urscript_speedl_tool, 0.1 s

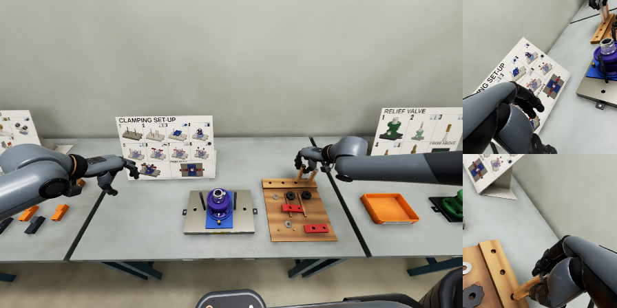R 299 566 445, 0 100 0, -51 0 86, 13, tips 17 32 123, 25 61 125, 6 61 124, -13 40 59. L -346 465 307, 0 100 0, -47 0 -88, 57, tips 17 -10 124, 27 -84 125, 6 -84 125, -13 -40 67. Base. Head -4 47. Camera 687, 0 73 68, 100 0 0

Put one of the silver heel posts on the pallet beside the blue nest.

speedl(in_tool([-0.004, -0.006, -0.070, 0.00, 0.00, 0.00]), a=5) # right
rq_move(255) # right
set_thumb([0.000, 0.000, 0.000]) # right
set_index([0.000, 0.000, 0.000]) # right
set_middle([0.000, 0.000, 0.000]) # right
set_ring([0.000, 0.000, 0.000]) # right
speedl(in_tool([0.000, 0.000, 0.000, 0.00, 0.00, 0.00]), a=5) # left
rq_move(103) # left
set_thumb([0.000, 0.000, 0.000]) # left
set_index([0.000, 0.000, 0.000]) # left
set_middle([0.000, 0.000, 0.000]) # left
set_ring([0.000, 0.000, 0.000]) # left
set_base([0.000, 0.000, 0.00])
set_head([0.00, 0.00])
